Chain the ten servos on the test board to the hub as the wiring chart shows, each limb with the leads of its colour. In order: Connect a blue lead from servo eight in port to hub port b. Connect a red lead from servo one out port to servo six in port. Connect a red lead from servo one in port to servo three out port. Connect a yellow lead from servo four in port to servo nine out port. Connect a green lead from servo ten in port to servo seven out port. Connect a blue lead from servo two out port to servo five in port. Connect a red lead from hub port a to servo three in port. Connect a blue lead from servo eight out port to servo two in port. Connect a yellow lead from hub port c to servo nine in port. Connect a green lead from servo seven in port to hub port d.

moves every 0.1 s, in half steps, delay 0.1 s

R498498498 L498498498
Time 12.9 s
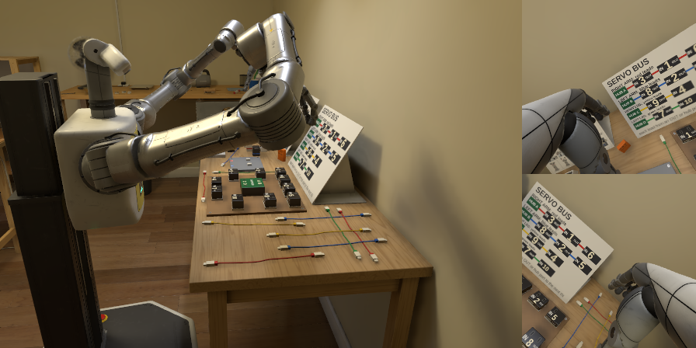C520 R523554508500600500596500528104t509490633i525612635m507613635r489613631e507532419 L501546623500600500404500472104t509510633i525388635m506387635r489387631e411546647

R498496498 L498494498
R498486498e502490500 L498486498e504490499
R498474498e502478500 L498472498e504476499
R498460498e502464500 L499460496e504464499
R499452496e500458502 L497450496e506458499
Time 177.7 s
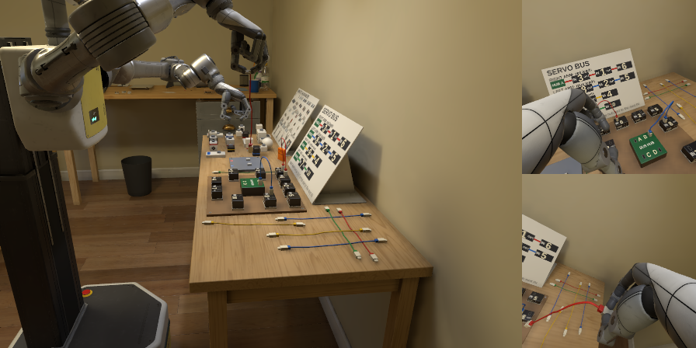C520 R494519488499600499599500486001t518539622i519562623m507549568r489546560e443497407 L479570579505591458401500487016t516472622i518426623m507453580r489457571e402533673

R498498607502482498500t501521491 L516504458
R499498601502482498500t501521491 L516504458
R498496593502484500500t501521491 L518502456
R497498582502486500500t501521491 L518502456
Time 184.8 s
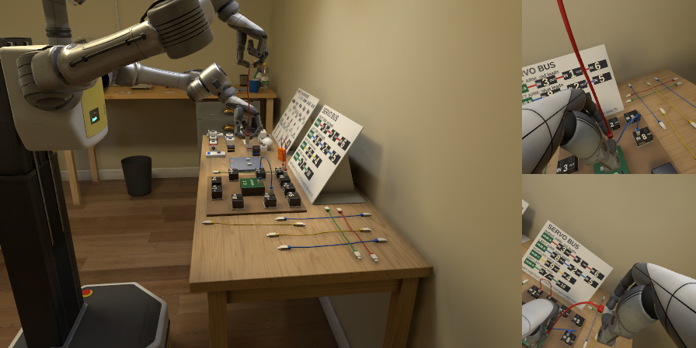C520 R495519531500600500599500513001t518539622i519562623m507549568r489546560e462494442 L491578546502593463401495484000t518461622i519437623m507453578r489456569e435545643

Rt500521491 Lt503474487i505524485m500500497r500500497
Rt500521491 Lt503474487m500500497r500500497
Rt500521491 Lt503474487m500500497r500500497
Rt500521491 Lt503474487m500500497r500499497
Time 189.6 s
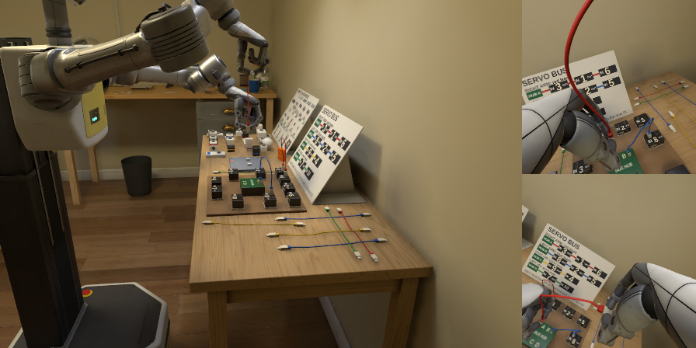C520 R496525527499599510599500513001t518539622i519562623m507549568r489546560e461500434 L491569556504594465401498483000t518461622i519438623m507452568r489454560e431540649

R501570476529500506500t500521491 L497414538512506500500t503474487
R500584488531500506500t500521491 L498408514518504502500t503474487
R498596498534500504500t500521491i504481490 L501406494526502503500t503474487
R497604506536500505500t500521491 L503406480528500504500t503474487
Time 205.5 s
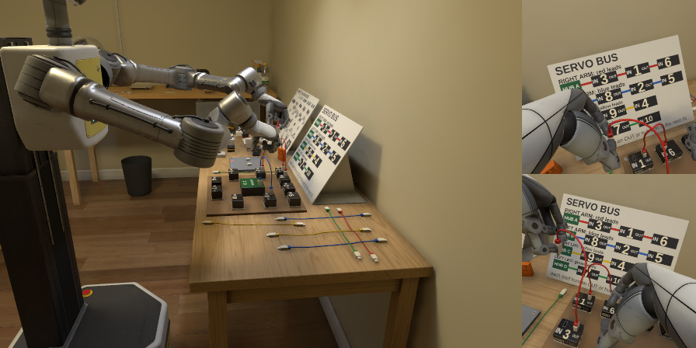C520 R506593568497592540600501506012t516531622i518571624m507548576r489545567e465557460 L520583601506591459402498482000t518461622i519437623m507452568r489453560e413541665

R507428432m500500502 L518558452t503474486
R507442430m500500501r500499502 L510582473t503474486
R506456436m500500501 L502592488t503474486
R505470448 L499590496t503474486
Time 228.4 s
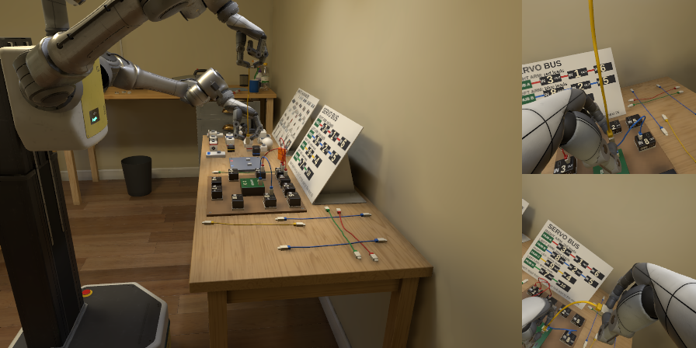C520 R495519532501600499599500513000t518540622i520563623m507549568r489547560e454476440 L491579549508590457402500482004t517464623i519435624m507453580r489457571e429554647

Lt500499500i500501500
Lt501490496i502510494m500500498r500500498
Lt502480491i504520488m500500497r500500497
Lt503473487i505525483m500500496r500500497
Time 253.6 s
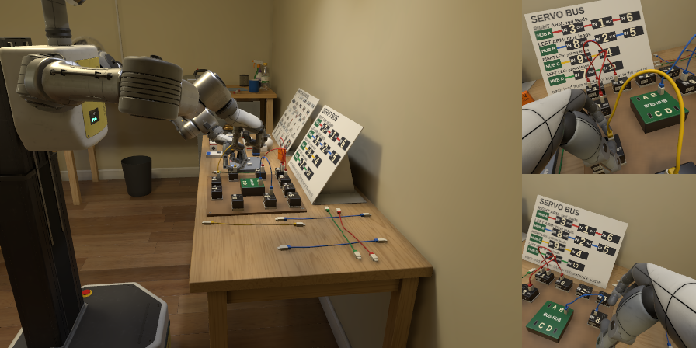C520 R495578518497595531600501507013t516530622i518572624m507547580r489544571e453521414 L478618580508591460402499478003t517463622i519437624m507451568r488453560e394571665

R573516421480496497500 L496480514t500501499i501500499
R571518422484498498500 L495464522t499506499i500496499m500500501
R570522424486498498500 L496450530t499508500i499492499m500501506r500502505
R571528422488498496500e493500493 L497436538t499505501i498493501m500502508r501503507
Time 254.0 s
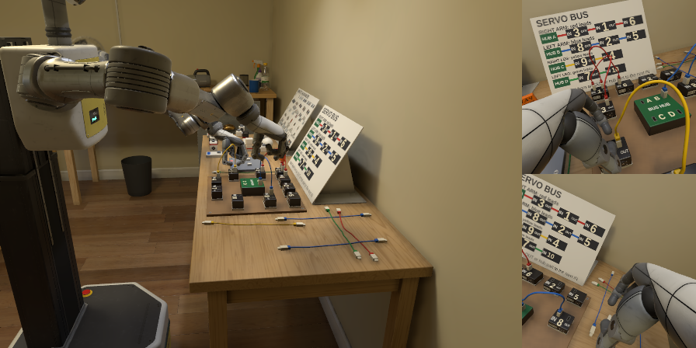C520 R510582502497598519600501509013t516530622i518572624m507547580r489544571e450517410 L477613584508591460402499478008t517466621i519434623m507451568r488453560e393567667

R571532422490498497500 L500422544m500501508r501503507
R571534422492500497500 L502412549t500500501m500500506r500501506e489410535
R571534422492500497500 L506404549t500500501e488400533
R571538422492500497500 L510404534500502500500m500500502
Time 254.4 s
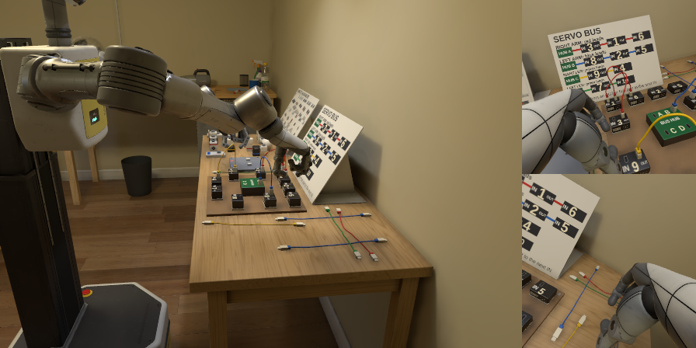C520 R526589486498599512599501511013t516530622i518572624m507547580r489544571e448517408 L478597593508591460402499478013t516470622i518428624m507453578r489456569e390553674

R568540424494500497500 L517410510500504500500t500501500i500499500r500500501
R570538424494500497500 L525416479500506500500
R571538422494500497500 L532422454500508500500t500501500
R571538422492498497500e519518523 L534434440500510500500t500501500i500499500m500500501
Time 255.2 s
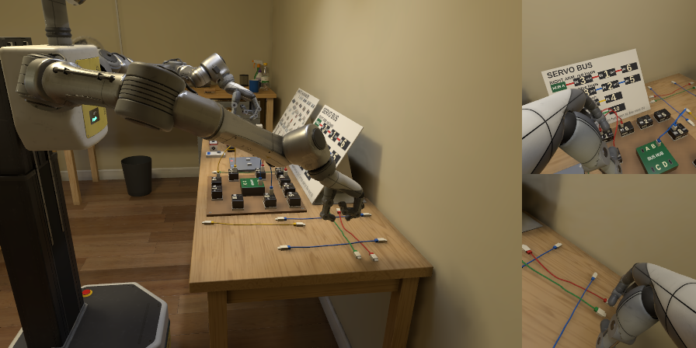C520 R556608453498600503599501513013t516530622i518572624m507547580r489544571e454526416 L489568582505591458401499486016t516472622i518427624m507453580r489456571e406536670

R538552457
R524542473496500497500
R514528486
R505512495
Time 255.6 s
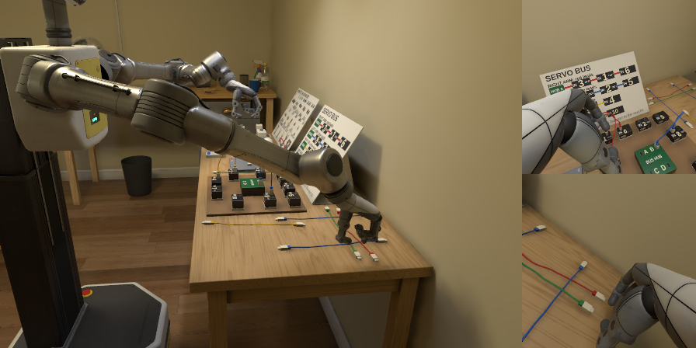C520 R562616446499600501599501513013t516530622i518572624m507547580r489544571e457532420 L489568581505591458401499487016t516472622i518427624m507453580r489456571e407536670

hold
hold
hold
R498498502
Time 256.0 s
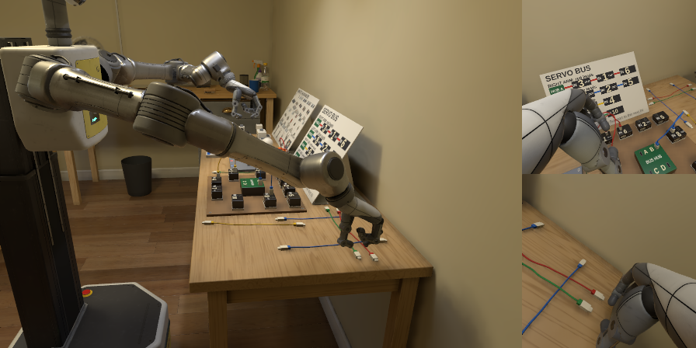C520 R563617446500600500599500513013t516530622i518572624m507547580r489544571e458533421 L489568581505591458401499487016t516472622i518427624m507453580r489456571e407536670

hold
R499502506
R500508514
R503518523
R508528531498502500500
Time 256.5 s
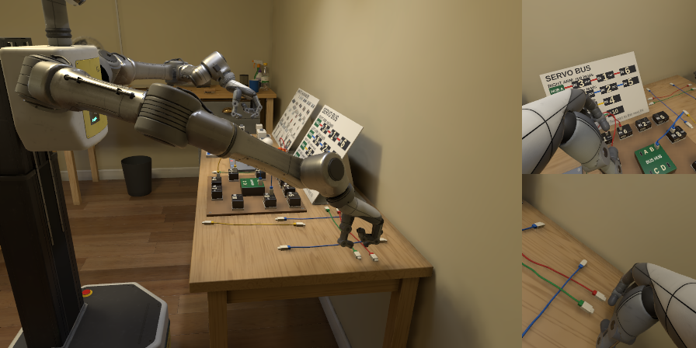C520 R563618447499600500599500513013t516530622i518572624m507547580r489544571e458534423 L489568581505591458401499487016t516472622i518427624m507453580r489456571e407536670

R508536533
R505538523
R501534510500500498500
R497524504
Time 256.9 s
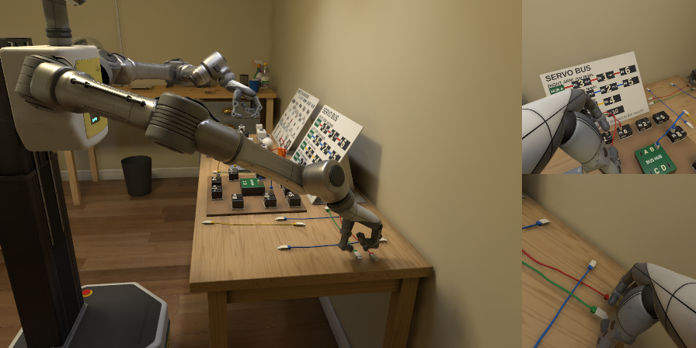C520 R565625453499600500599501512013t516530622i518572624m507547580r489544571e461540429 L489568581505591458401499487016t516472622i518427624m507453580r489456571e407536670

R498512502
hold
hold
hold
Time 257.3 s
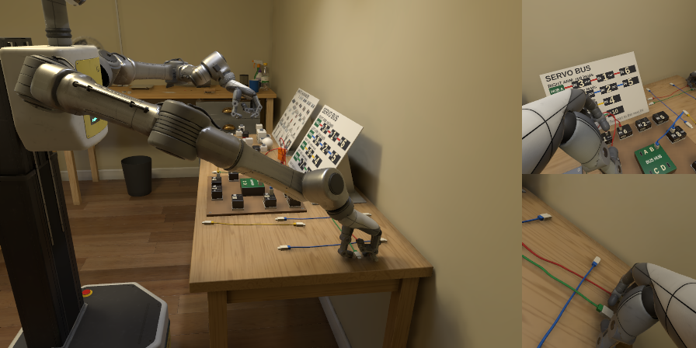C520 R566629453500600500599500512012t516530622i518571623m507547580r489544571e461543431 L489568581505591458401499487016t516472622i518427624m507453580r489456571e407536670

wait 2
R496500499i499500501
Rt501503500i500497501
Rt500506499i500496499
R494502499t501513496i502488495m500500497r500500497
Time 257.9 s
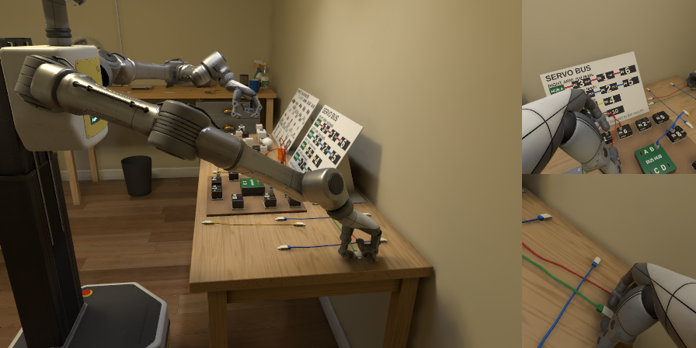C520 R566629453500600500599500512008t517533622i518569624m507547580r489544571e461543431 L489568581505591458401499487016t516472622i518427624m507453580r489456571e407536670

Rt500500501i500499500m500500501r500500501
Rt499496501r500500501
Rt499494501i499504502
R496500499t500506499i500496499m500500499r500500499
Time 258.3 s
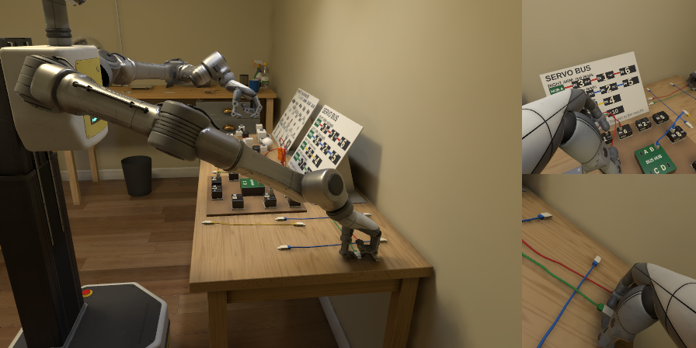C520 R565630453500600500599500512006t517534622i518566623m507547580r489543571e461543431 L489568581505591458401499487016t516472622i518427624m507453580r489456571e407536670

R498502500t501512497i501491497m500500496r500500497
Rt502516495i503486494r500500497
Rt501514494i503487493m500500496r500500497
Rt501516494i503485493m500500497r500500497
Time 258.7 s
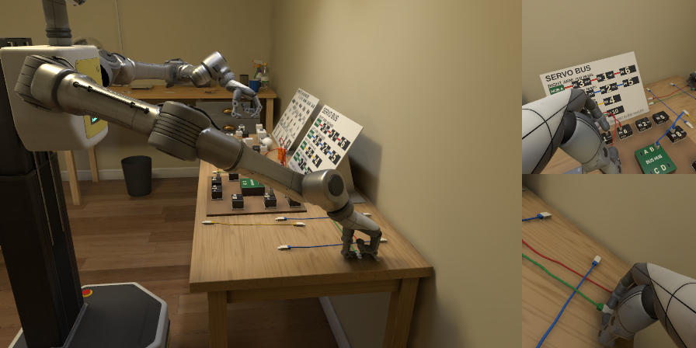C520 R566630453500600500599500512000t518539621i520563622m507547576r489544568e461544431 L489568581505591458401499487016t516472622i518427624m507453580r489456571e407536670

Rt501518493i502484492m500500497r500500497
R496500501t501517493m500500497r500500497
R496502501t502519492i502483491m500500497r500501497
Rt502519492m500500497r500501497
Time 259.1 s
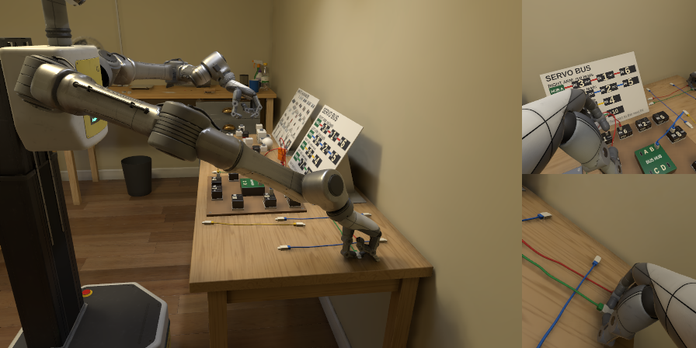C520 R566630453500600500599500512000t518539621i519563622m507547572r489544564e461544431 L489568581505591458401499487016t516472622i518427624m507453580r489456571e407536670

Rt502519492m500501497r500501497
Rt502518493i499483491r500501498
Rt502518493m500501498r500501499
Rt502518492m500501499r500502499
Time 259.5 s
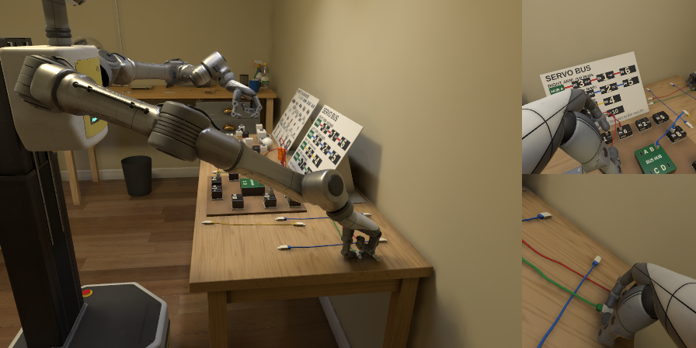C520 R566630453500600500599500512000t518539622i519563622m507548569r489545561e461544431 L489568581505591458401499487016t516472622i518427624m507453580r489456571e407536670

Rt503519492
Rt503519492
R496498499t503519492
R496492499t502519492
R496480501t503519492
R496464503t503519492
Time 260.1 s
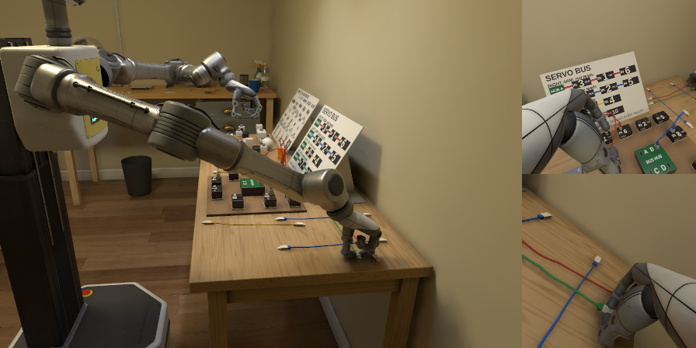C520 R566630453500600500599500512000t518539622i519563622m507548568r489547560e461544431 L489568581505591458401499487016t516472622i518427624m507453580r489456571e407536670

R495446509t503519492
R494432515t503519492
R493422523t502519492
R492418529t502519492e501450494
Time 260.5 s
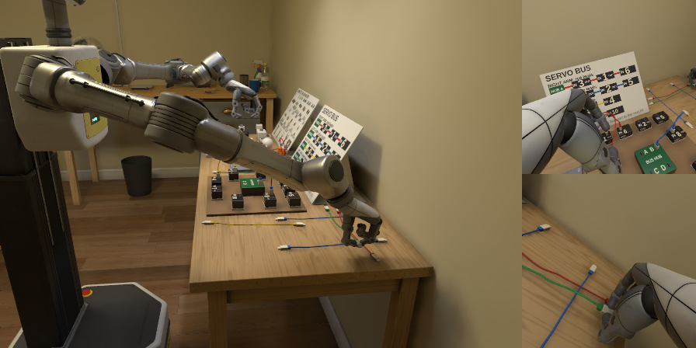C520 R565620455500600500599500512000t518540622i519563622m507548568r489547560e460538427 L489568581505591458401499487016t516472622i518427624m507453580r489456571e407536670

R493414535t502519492e508446503
R493410539t502519491
R490410545t502519491
R490412545t502519491
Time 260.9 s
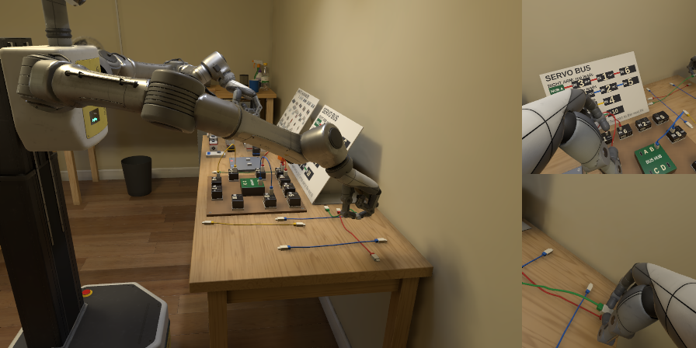C520 R564603462500600500599500512000t518540622i519563622m507548568r489547560e460526425 L489568581505591458401499487016t516472622i518427624m507453580r489456571e407536670

R491416551t502519492
R490422561t502519492
R488430575t502519492e514462534
R486438591t502519491
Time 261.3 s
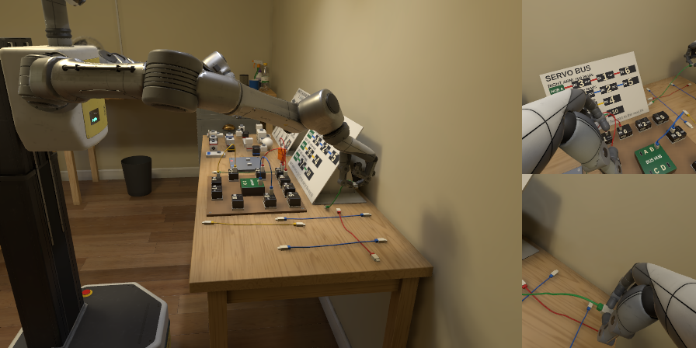C520 R563586472500600500599500512000t518540622i519563622m507548568r489547560e460518426 L489568581505591458401499487016t516472622i518427624m507453580r489456571e407536670

R485448601t502519491
R485458603t502519492
R485466597t502519492e521484559
R487468583t502519492
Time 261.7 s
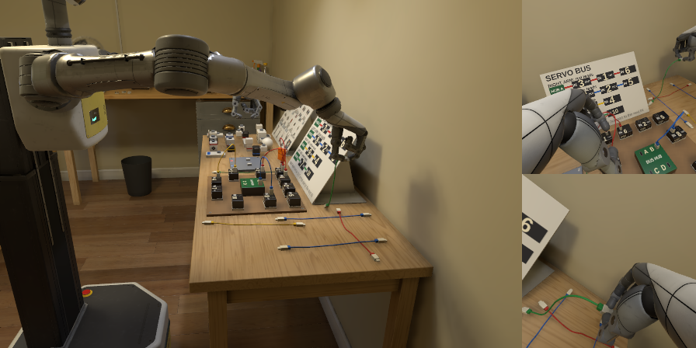C520 R560575494500600500599500512000t518540622i519563622m507548568r489547560e465511437 L489568581505591458401499487016t516472622i518427624m507453580r489456571e407536670

R490466561t502519491
R491460541t502519491
R491450523t502519492 L499498496
R487440510t502519492 L497500492
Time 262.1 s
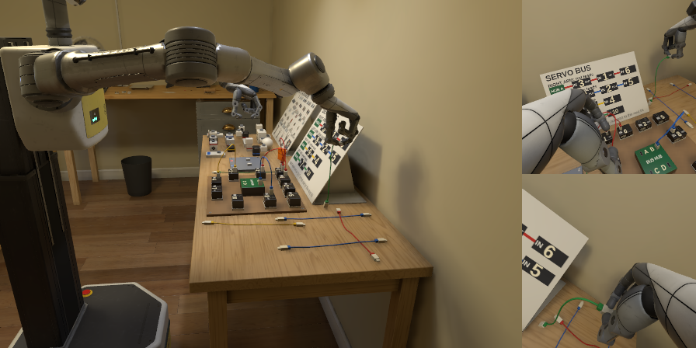C520 R559569506500600500599500512000t518540622i519563622m507548568r489547560e466508443 L489568582505591458401499487016t516472622i518427624m507453580r489456571e407536670

R481430506t502519492 L498500488
R477424507t502519491e492458503 L498500486
R470422510t502519491 L498500484
R462420513t502519491 L499502480
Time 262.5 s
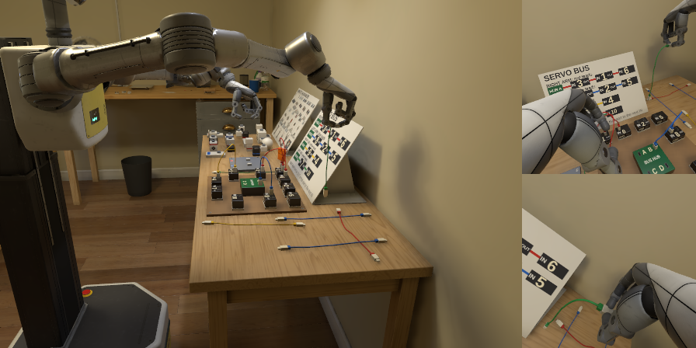C520 R556556508500600500599500512000t518540622i519563622m507548568r489547560e464501442 L489568580505591458401499487016t516472622i518427624m507453580r489456571e408537669

R456422516t502519492 L499504478
R449420518t502519492 L499502476
R443420521t502519492e482454500 L499502474
R434420524t502519491e482450502 L499502474
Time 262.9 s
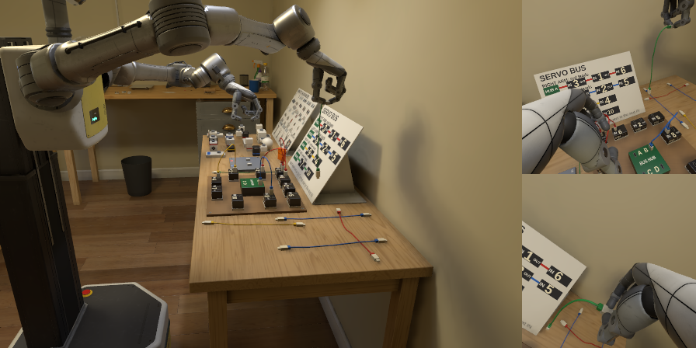C520 R548540511501600500599499512000t518540622i519563623m507548568r489547560e461492441 L489569576505591458401499487016t516472622i518427624m507453580r489456571e411538667

R428424527t502519491e480454499 L499504476
R422432528t502519491e482458502 L497504475
R415446531500498502500t502519492e482462502 L499504476
R411460535t502519492 L499502476
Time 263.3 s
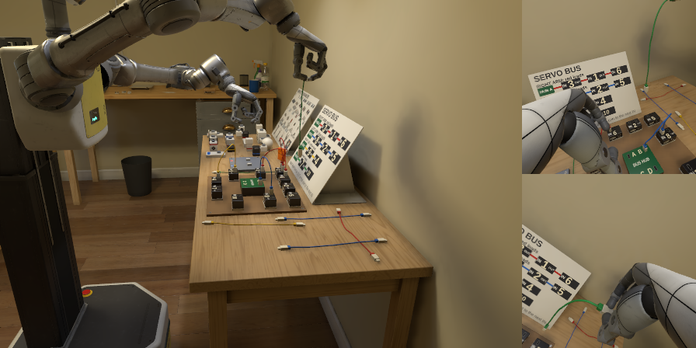C520 R531524518501600500599499512000t518540622i519563622m507548568r489547560e455480439 L489570570505591458401499487016t516472622i518427624m507453580r489456571e416541663

R413476533t502519492 L499502476
R417488532t502519491 L499502474
R424496528t502519491 L499504474
R430500527t502519491 L499504476
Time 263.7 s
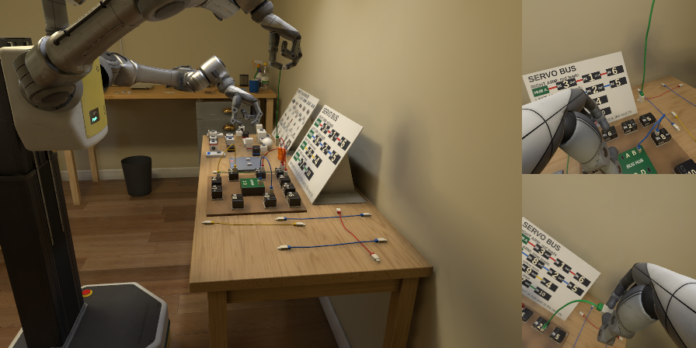C520 R516519524501600500599499513000t518540622i519563623m507548568r489547560e453476438 L489571566505591458401499487016t516472622i518427624m507453580r489456571e419543661

R438500524t502519492 L499504476
R445498521t502519492e495484509 L499502476e518504484
R452498516t502519492 L499502478e516504484
R458498515t502519491 L499502480e514502488
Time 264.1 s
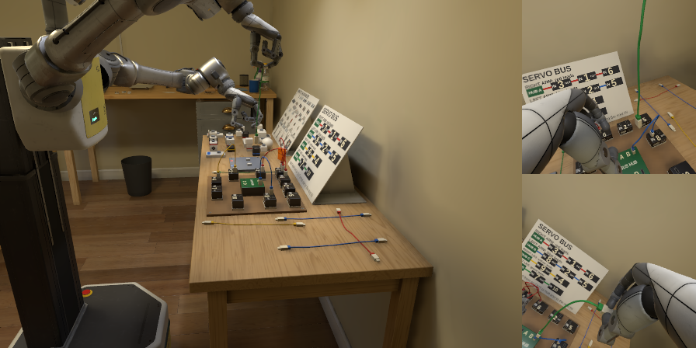C520 R504520529500600500599500513000t518540622i519563623m507548568r489547560e451473439 L490572561505591458401499487016t516472622i518427624m507453580r489456571e423544657

R464498511t502519491 L498502482e511506489
R472500511t502519491 L498500484
R479498507t502519492 L499500490
R485498504t502519492 L499500494
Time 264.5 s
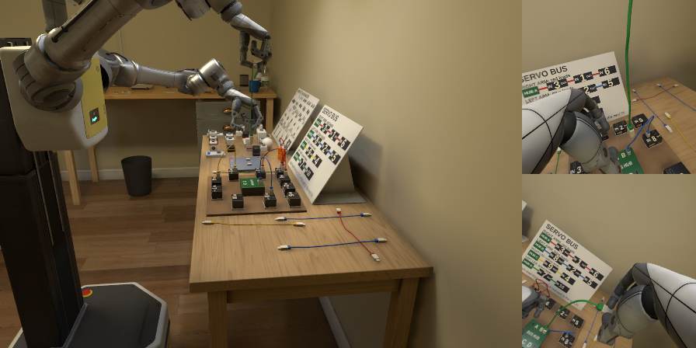C520 R497520531500600500599500513000t518540622i519563623m507548568r489547560e450471440 L490573557505591458401499487016t516472622i518427624m507453580r489456571e425545655

R490498501t502519492
Rt502519491 L496498497
Rt502519491
Rt502519491 L498498498
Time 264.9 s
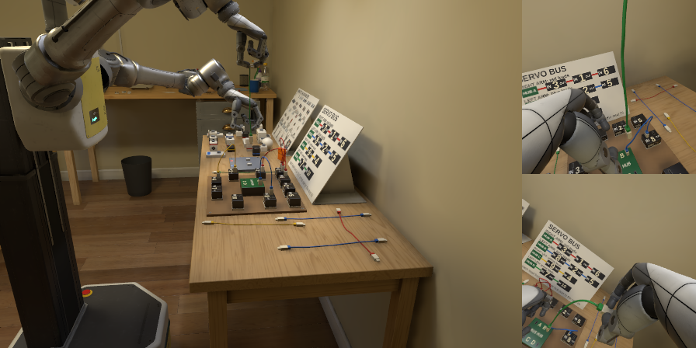C520 R495520532500600500599500513000t518540622i519563623m507548568r489547560e450470440 L490573557505591458401499487016t516472622i518427624m507453580r489456571e426545654

Rt502519492
Rt502519492
Rt502519492
Rt502519491
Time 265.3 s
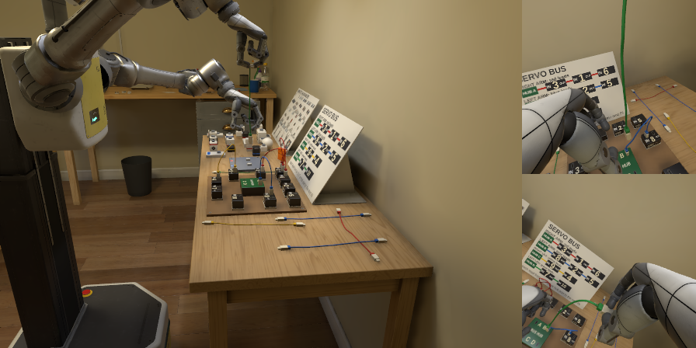C520 R495520532500600500599500513000t518540622i519563623m507548568r489547560e450470440 L490573556505591458401499487016t516472622i518427624m507453580r489456571e426545654

Rt502519491
Rt502519491
Rt502519492
Rt502519492
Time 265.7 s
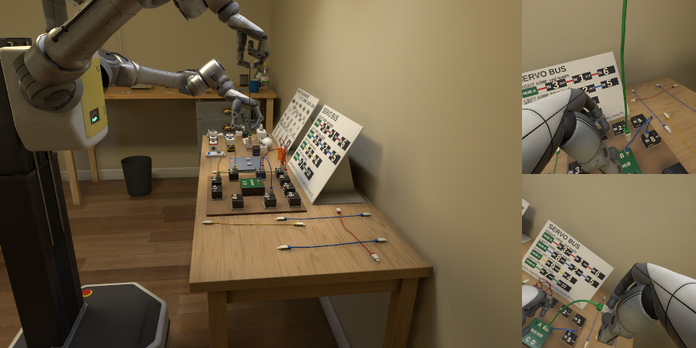C520 R495520532500600500599500513000t518540622i519563623m507548568r489547560e450470440 L490573556505591458401499487016t516472622i518427624m507453580r489456571e426545654

Rt502519492 L498500498
Rt502519491 L503504496499502504500
Rt502519491 L505510491497504508500
Rt502519491 L510518483497506510500
Rt502519492 L511520475496506512500
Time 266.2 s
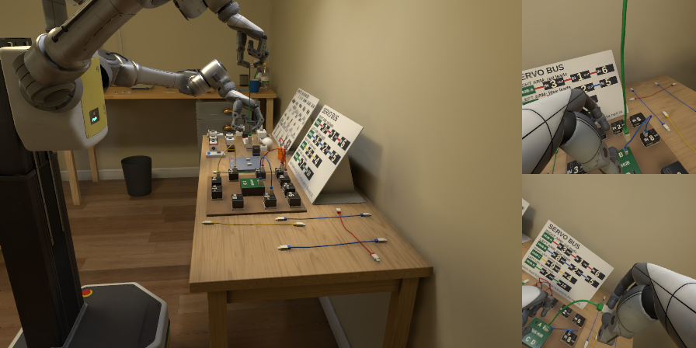C520 R495519532500600500599500513000t518540622i519563623m507548568r489547560e450470440 L491574556502590457401497489016t516472622i518427624m507453580r489456571e426545654

Rt502519492 L510518473499504508500
Rt502519492 L504512472499502504500
Rt502519491 L499506480
Rt502519491 L498500486
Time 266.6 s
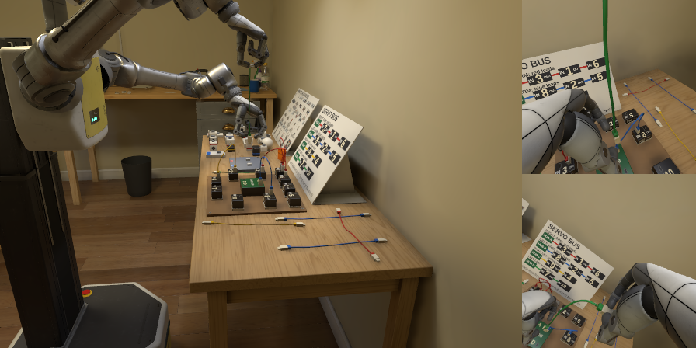C520 R495520532500600500599500513000t518540622i519563623m507548568r489547560e450470440 L493578551495590456401490492016t516472622i518427624m507453580r489456571e430547649

Rt502519491
Rt502519492
R498498500t502519492
Rt502519492
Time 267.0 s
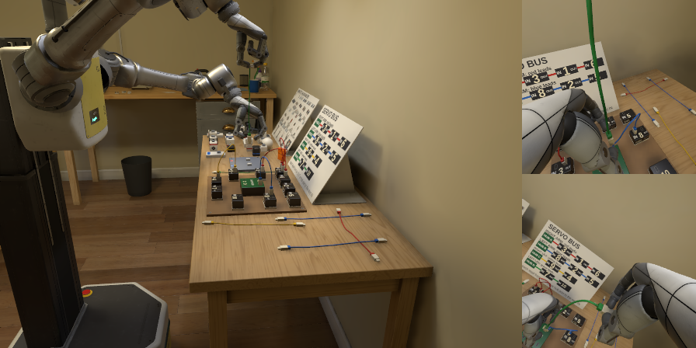C520 R495520532500600500599500513000t518540622i519563623m507548568r489547560e450470440 L493578549495590456401490492016t516472622i518427624m507453580r489456571e431548648

Rt502519491 L498500500
Rt502519491 L496500501500494500500
Rt502519491 L496500501500490502500t500497500i500503500
Rt502519492 Lt501495500i500505500
Rt502519492 L496498499500498500500t501495500i501505500
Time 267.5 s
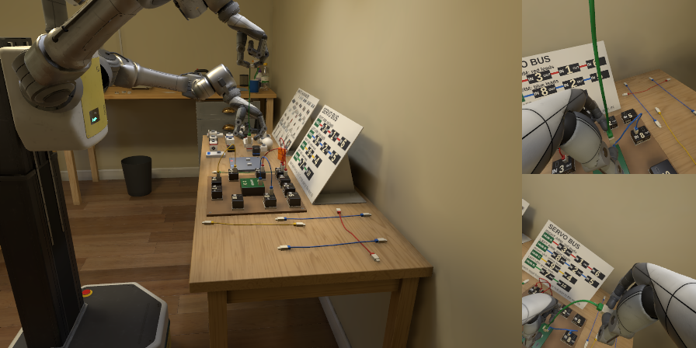C520 R495519532500600500599500513000t518540622i519563623m507548568r489547560e450470440 L492579549496590456401490488013t516470622i518428624m507453580r489456571e431548648

Rt502519492 Lt501495500i501505500
Rt502519491 Lt501495500i501505500
Rt502519491 Lt501495500i500505500
Rt502519491 Lt501495500i500505500
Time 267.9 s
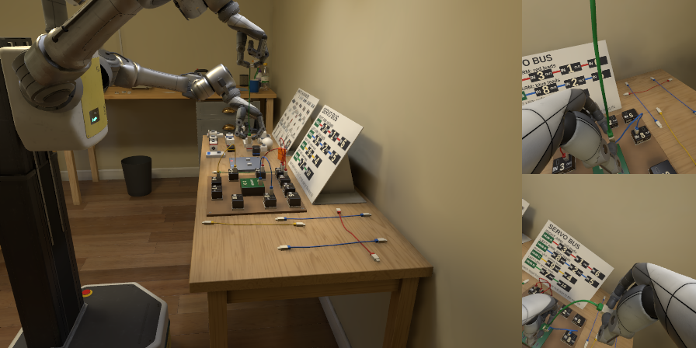C520 R495519532500600500599500513000t518540622i519563623m507548568r489547560e450470440 L492579549496590456401490487005t517465622i519434624m507453580r489456571e431548648

Rt502519492 Lt500499499i500502499
Rt502519492 Lt501489496i502512494m500500498r500500499
Rt502519492 Lt502479490i504521487m500500496r500500497
Rt502519491 Lt503473488i506525484
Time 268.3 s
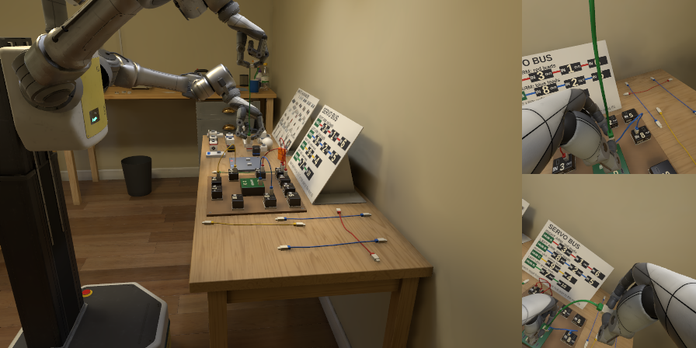C520 R495519532500600500599500513000t518540622i519563623m507548568r489547560e450470440 L492579549496590456401490487001t518462622i519437624m507453580r489456571e431548648

Rt502519491 Lt503474488i505524484m500500497r500500497
Rt502519491 Lt503474488m500500497r500500497
Rt502519492 Lt503474487m500500497r500500497
Rt502519492 Lt503474487m500500497r500499497
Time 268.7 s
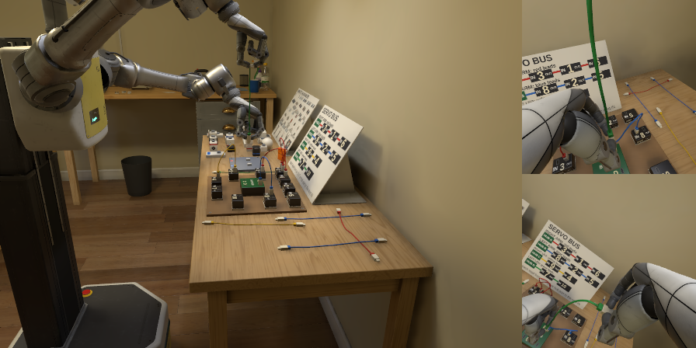C520 R495519532500600500599500513000t518540622i519563623m507548568r489547560e450470440 L492579549496590456401490487000t518461622i519437623m507453575r489456567e431548648

R498500498t502519492 L498496502t503474487m500500497r500499497
R499504494504500501500t502519491 L497488508502500498500t503474487m500500497r500499497
R498512486508500501500t502519491 L496476518504500497500t503474487m500500497r500499497
R499524474514500502500t502519491 L494460531507500495500t502474487m500499497
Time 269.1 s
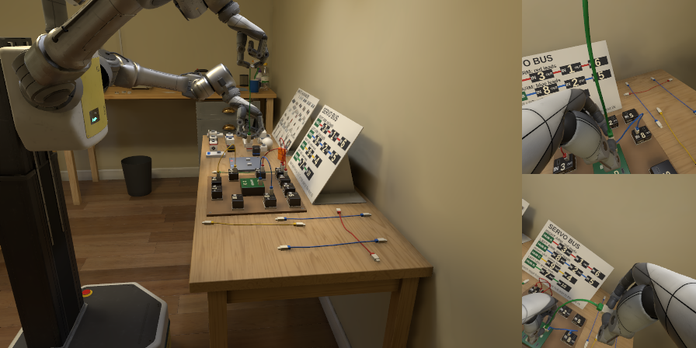C520 R495520532500600501599500513000t518540622i519563623m507548568r489547560e450471440 L492578550497590456401490487000t518461622i519437623m507453571r489455563e430548648

R502536466518500502500t502519492 L493444541511500493500t502474487r500499499
R503548462524500503500t502519492 L494426548513500492500t502474487m500499499r500499499e488436527
R503560464528500504500t502519492 L494416544517502492500t502474487e493424521
R501574474532500504500t502519491 L494410529521502495500t502474487e508416503
